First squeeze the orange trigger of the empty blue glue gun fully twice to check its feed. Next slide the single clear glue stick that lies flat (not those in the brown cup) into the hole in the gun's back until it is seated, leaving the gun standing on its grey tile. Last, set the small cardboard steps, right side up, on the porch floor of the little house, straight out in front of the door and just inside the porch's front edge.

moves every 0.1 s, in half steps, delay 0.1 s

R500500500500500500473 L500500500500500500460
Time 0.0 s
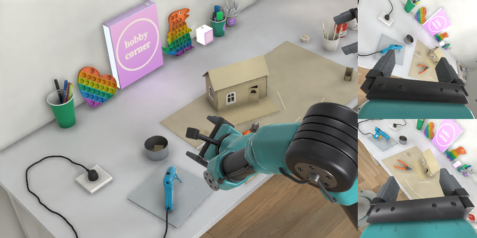C540 R600722598411544513492457590094 L495732506448540575554447565094

R483506495496498502500 L496498513500504503460
R456514486489496506500 L491496530503512508460
R430522475483494509500 L485498551505520513460
R413528467478494512500 L481498567506526517467
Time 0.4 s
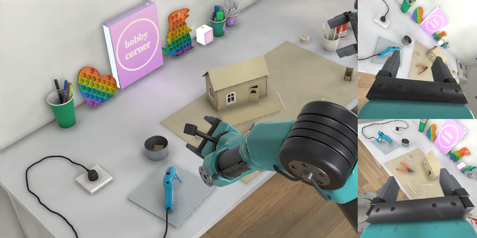C540 R593724596410542509491462592091 L494732510451537579560449561069

R404530462476492514500 L480500577506530520500
R401532457475492512500 L483504583508534521500
R404532454473494511500 L487510581508536521500
R405532452473496511500 L490518581505538521500
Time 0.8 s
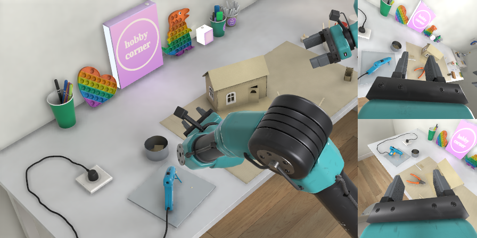C540 R573731587406535497489478597067 L490732527466526590579456543040

R408532449475496509500 L494524579501538520500
R409534445475496506500 L495532578499538518500
R409536445475498506500 L498538575499540518500
R412538445476498505500 L501544569496540519500
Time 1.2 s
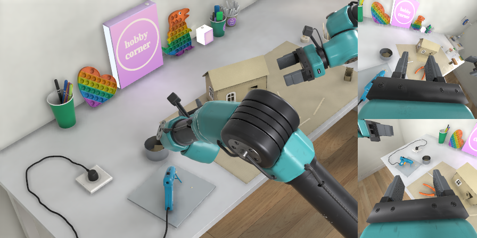C540 R553738576405529489487496599067 L488738544490522597594469517040

R413540446476500505500 L501550564495538517500
R412540448477502504500 L501554561492538517500
R413544449479502502500 L500560558491536519500
R415546450480502501500 L499562554488536519500
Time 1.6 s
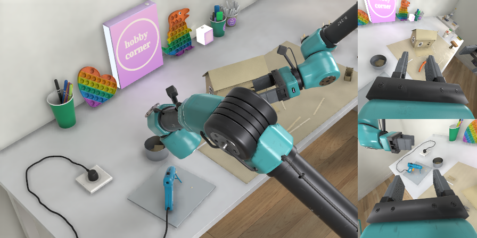C540 R534747564404525485488513598067 L488749558515527595598482489040

R414550452480504501500 L499568551485536519500
R415552453482506499500 L500570547482532519500
R418558453483506498500 L501572545481532518500
R422560452483506498500 L504574542479532519500
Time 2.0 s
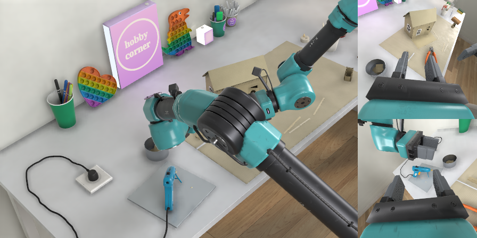C540 R515758554404523485491527596067 L488764569535541584593493465040

R426562450484508496500 L506576541477530522500
R430566446486508495500 L507574539474530522500
R433570443487508496500 L508576538472530524500
R437572444489508495500 L508576538471528525500
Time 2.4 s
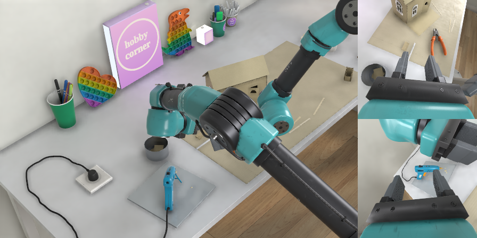C540 R500772542404525487497537593067 L489781578545560565583498444040

R443574444488508492500 L508574538473526526500
R447576445488508492500 L505572535475522526500
R448574456491506495500 L505568530479514522500
R448572471496504496500 L508564524486508515500
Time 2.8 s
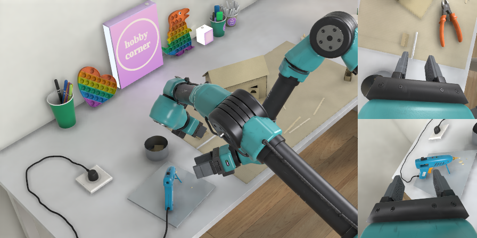C540 R487788530405529490505545589067 L490796586543579543572500430040

R451562485497504497500 L506554517492506509500
R459546494 L507540510
R475528501 L506524505
R490512502
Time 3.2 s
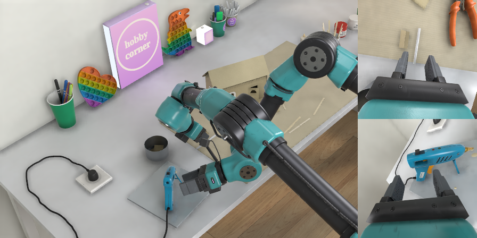C540 R478800527405530492507547588067 L492807589540584537569500428040

L500502500
hold
hold
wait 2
R492518500 L504508507500500500486
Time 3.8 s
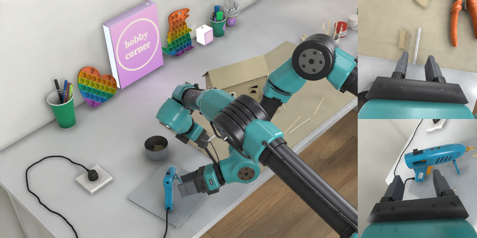C540 R477801527405530492507547588067 L492808589540584538569500428040

R483536501500502500500 L510518512
R476538502 L512526514
R473524502 L507522510
R475512504 L503518506
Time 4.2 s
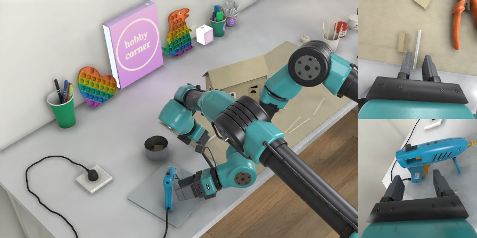C540 R474806528405530492508547588067 L494811591540584537569500428026

R477504501 L501514501
R479500502 L500512500
R482500502 L500510500
R490500502
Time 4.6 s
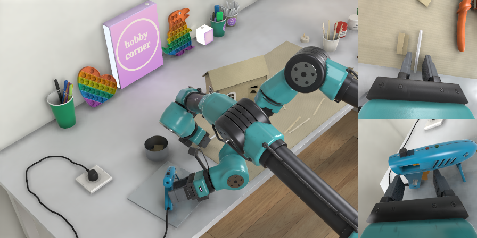C540 R469808528405530492508547588067 L494814591540584538569500428026

L500502500
hold
hold
R500500500500500500476 L500500500500500500474
hold
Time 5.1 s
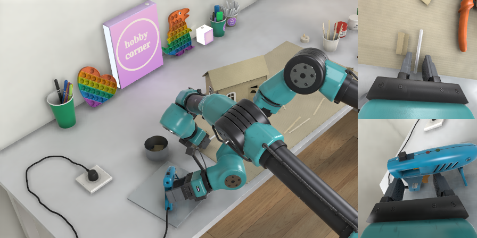C540 R467808528405530493508547588067 L494815591540584538569500428026

hold
hold
hold
hold
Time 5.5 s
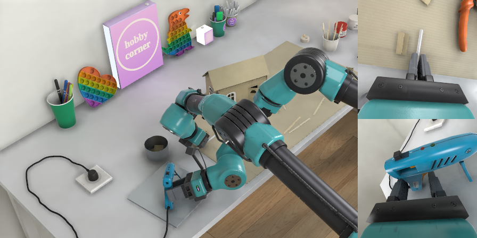C540 R467808528405530492508547588047 L494815591540584538569500428006

R501504501501500499495
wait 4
R500500500500500500500
hold
hold
hold
R500500500500500500518 L500478500
L500458500
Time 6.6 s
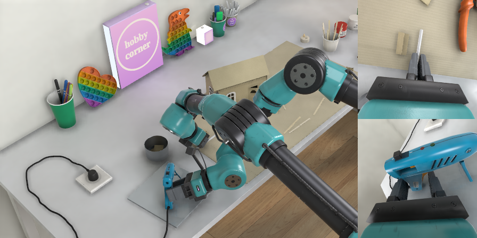C540 R467808528405530492508548588047 L494815592540584538569500428005

L500452500
L500460500
L500474500
hold
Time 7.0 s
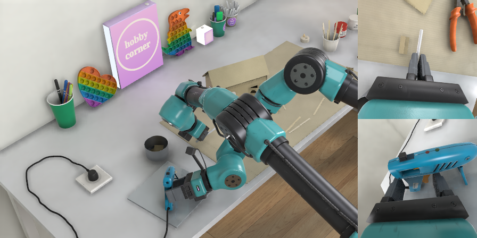C540 R467808528405530492508548587065 L494806592540584538569500428005

hold
hold
R500500500500500500478
hold
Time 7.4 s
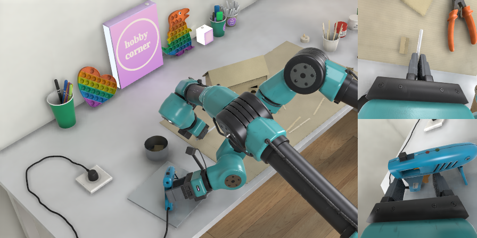C540 R467808528405530492508548587064 L494805591540584538569500428005

hold
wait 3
R501502501503500500494
hold
hold
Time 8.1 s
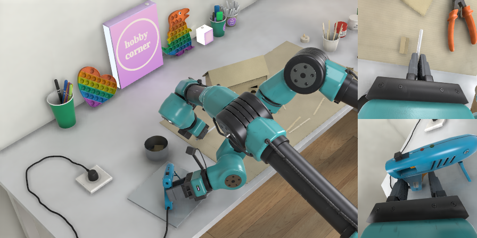C540 R467807528405529492507548587048 L494805591540584538569500428005

R500504500501500499500
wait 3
R500506500504500498514 L493476493499498501500
R499510501504500498513 L485452483497494503500
L469442463493488504500
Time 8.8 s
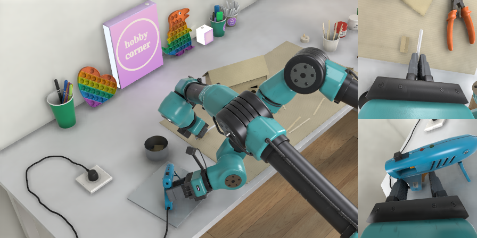C540 R467808528405530492508547588055 L493802590538584538570500429005

L456448442489484506500
L448448430489482506500
L452448425489480506500
L455448422488480507500
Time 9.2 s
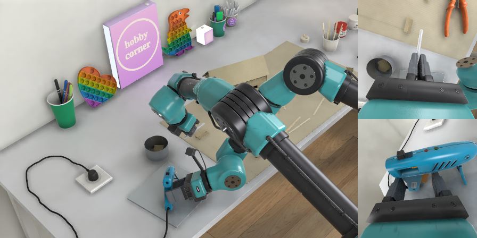C540 R467809528405530492508547588061 L484790578531588536578498438005

L456448421488480507500
L459454418488480507500
L462458415488480507500
L466466411489480506500
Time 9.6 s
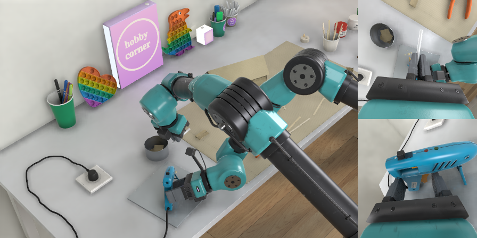C540 R467809528405530492508547588061 L475779560520593532587498451005

L469472405489478506500
L471480402488478507500
L474488399486478506500
L478494400487478505500
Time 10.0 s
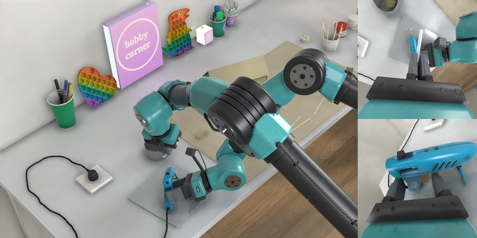C540 R467809528405530492508547588061 L469774542512595527593498464005

L483500399487478505500
L488504399486478503500
L491506398486478503500
L497516410489480503500
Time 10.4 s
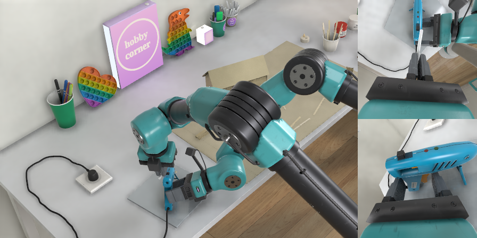C540 R467809528405530492508547588061 L465774517505598518598499482005

L502526431492482503500
L503538470494490503500
L502542507
L502534524
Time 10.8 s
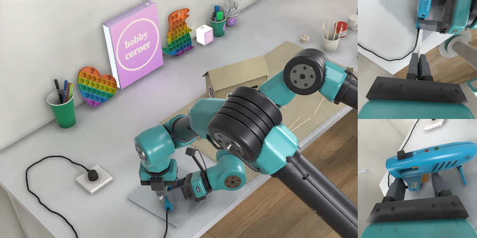C540 R467809528405530493508547588061 L465781506501599513600500492005

L502518524
L502508513
L502504504
hold
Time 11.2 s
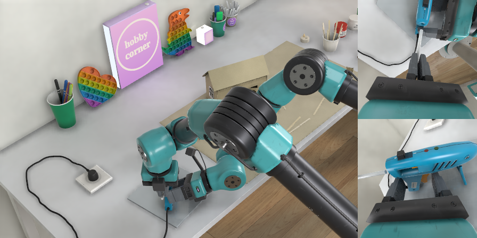C540 R467809528405530493508547588061 L466784509501599513600500492005

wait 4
L497500506500498500500
L496500513
L499502513
L500502508
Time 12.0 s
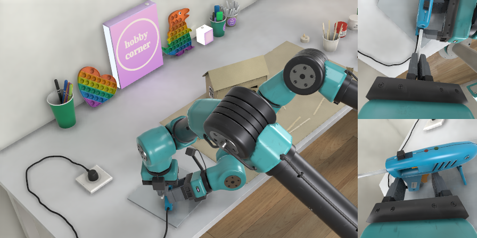C540 R467809528405530493508547588061 L465784511501599513600500493005

hold
hold
hold
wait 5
L499500501503500500500
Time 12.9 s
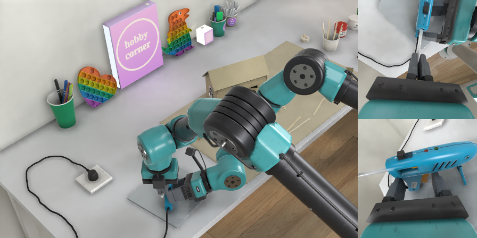C540 R467809528405530493508547588061 L465785512501599513600500493005

L500502503
L500502503500500500500
L502502504
L502502504
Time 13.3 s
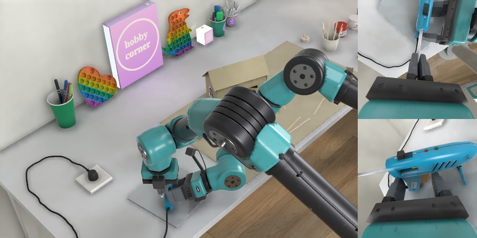C540 R467809528405530493508547588061 L465785512501599514600500493005

L500502506
L500504506
L502504507
L500504508
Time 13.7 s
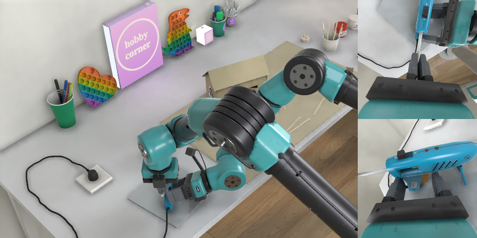C540 R467809528405530493508547588061 L465786514501599514600500493005

L500504511
L502506510
L502506510
L499504510
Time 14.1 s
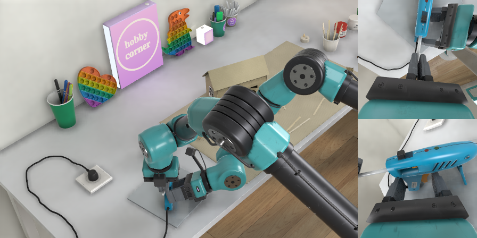C540 R467809528405530493508547588061 L466787516501599514600500493005

L499504510
L502504510
L502504510
L502504510
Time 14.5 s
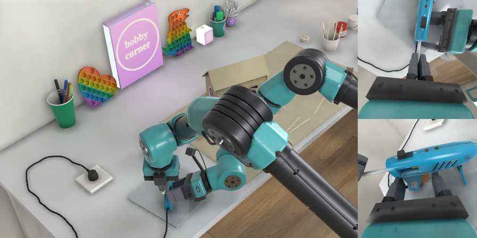C540 R467809528405530493508547588061 L466788518501599514600500493005

L502506510
L500506511
L500504508
L500502506
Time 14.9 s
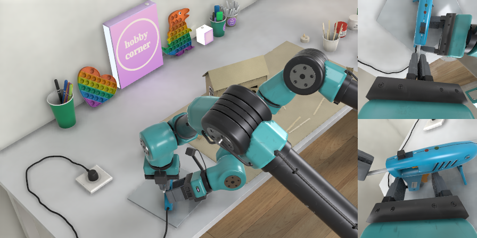C540 R467809528405530493508547588061 L466789520501599514600500493005

L500502506
L500502506
L500502506
hold
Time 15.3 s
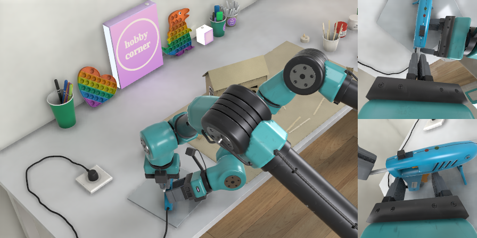C540 R467809528405530493508547588061 L466789521501599514600500493005

L500502503
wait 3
L500502500
L500500497
hold
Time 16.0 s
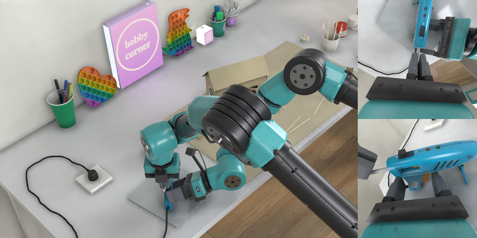C540 R467809528405530493508547588061 L466789522501599514600500493005

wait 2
L499502501
L500502503
L500500500
hold
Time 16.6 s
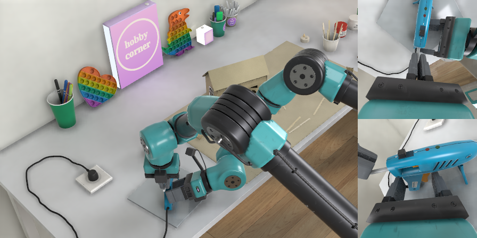C540 R467809528405530492508547588061 L466789521501599514600500493005

hold
hold
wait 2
R503500500500500500506 L500500500500500500525
R511498500
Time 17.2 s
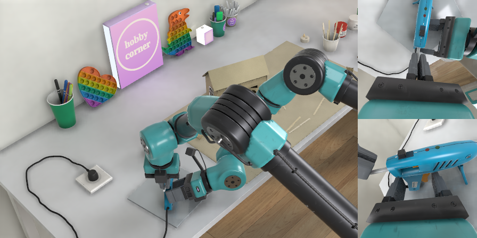C540 R467809528405530493508547588061 L466789521501599514600500493006

R523496499
R534492496
R541488497
R548472507500500494500
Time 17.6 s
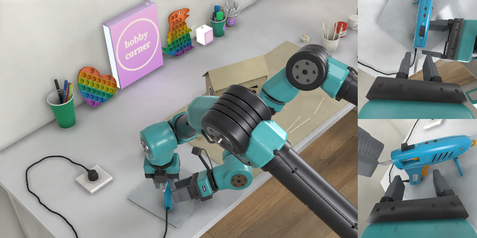C540 R473807528405530493508547588067 L466789521501599514600500493030

R552460521500498486500 L500498500
R540470543499498475500 L500480497
R529488563499500466500 L501460493
R525496576500504462500 L500444486
